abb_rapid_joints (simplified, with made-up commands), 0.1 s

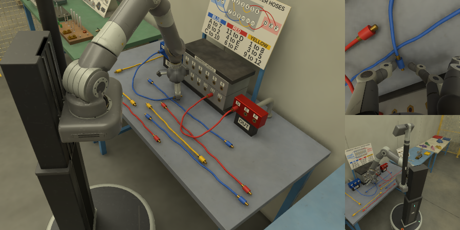R joints -52 54 -1 97 -20 31 -32, 442 432 30, 11 -2 -99, 7 100 -1, 28, tips 0 -27 176, 30 122 159, 0 25 178, -30 125 157. Torso joints 866. Base. Camera 228 -830 1026, 11 73 -67, 99 -11 5
MoveAbsJ [-51.9,53.7,-0.7,97.2,-19.5,30.7,-32.2], v10, fine, tool0;
g_MoveTo 28.0;
Set_thumb [0.0,-26.6,176.0];
Set_index [30.3,122.4,159.1];
Set_middle [0.0,24.8,178.2];
Set_ring [-30.3,124.7,156.8];
Set_torso [866.3];
Set_base [0.0,0.0,0.0];

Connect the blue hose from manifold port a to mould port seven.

MoveAbsJ [-51.8,54.4,0.0,95.5,-20.6,31.6,-34.3], v80, fine, tool0;
g_MoveTo 27.9;
Set_thumb [0.0,-26.4,176.1];
Set_index [30.3,125.6,155.9];
Set_middle [0.0,25.5,178.0];
Set_ring [-30.3,124.5,157.1];
